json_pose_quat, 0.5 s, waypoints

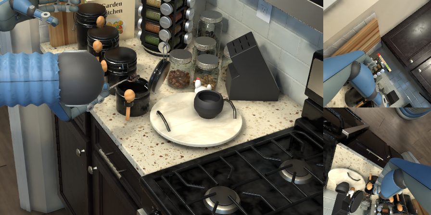R 688 -27 1044, 99 11 -3, -5 18 -98, 0, tips 26 63 198, 30 85 200, 11 72 101, -19 69 90. L 702 307 1175, 73 -68 -1, -68 -73 -9, 154, tips 26 17 196, 37 -167 199, 7 -168 200, -22 -169 194. Camera 128 -1282 1891, 44 71 -55, 87 -50 5
{"right": {"position": [0.688, -0.027, 1.044], "rotation": [0.560, -0.488, 0.526, -0.414], "gripper": 0.000, "thumb": [0.026, 0.063, 0.198], "index": [0.030, 0.085, 0.200], "middle": [0.011, 0.072, 0.101], "ring": [-0.019, 0.069, 0.090]}, "left": {"position": [0.702, 0.307, 1.175], "rotation": [0.226, 0.651, -0.289, 0.665], "gripper": 0.154, "thumb": [0.026, 0.017, 0.196], "index": [0.037, -0.167, 0.199], "middle": [0.007, -0.168, 0.200], "ring": [-0.022, -0.169, 0.194]}}

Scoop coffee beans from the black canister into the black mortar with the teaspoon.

{"right": {"position": [0.701, -0.117, 1.065], "rotation": [0.544, -0.466, 0.544, -0.437], "thumb": [0.031, 0.082, 0.192], "index": [0.033, 0.066, 0.193]}}
